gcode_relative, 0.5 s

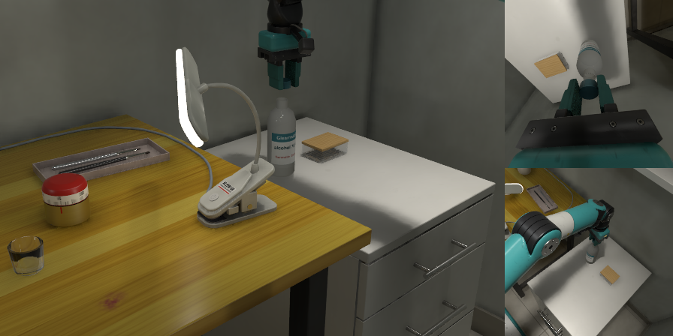R 844 -71 207, -1 0 -100, 17 98 0, 28. Camera -65 829 588, 68 -61 -41, -67 -75 0

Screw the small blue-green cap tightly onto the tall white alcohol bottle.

G91 G1 X1.0 Y0.2 Z0.1 A0.1 B-0.1 C0.2 S18.3
